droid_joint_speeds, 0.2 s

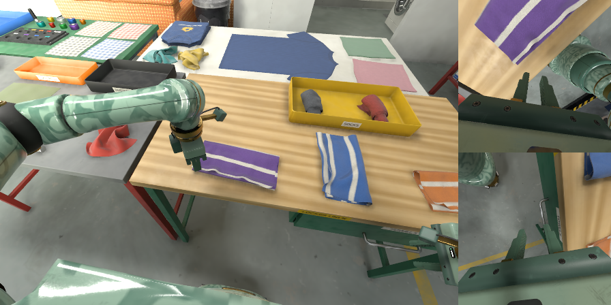R joints 22 95 -57 128 70 -56 -25, 300 -417 889, 21 0 -98, 98 -1 21, 35. L joints 74 40 -80 112 110 -113 48, 418 158 962, 0 0 -100, -86 -50 0, 22. Torso joints 376. Base. Head 10 52. Camera 127 13 1406, 61 11 -79, 17 -99 0

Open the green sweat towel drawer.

[-0.17, 0.18, -0.64, -0.30, -1.90, 1.40, 0.57, 0.68, 0.00, 0.00, 0.00, 0.00, 0.00, 0.00, 0.00, 0.80, 0.000, 0.000, 0.000, 0.00, 0.00, 0.00]
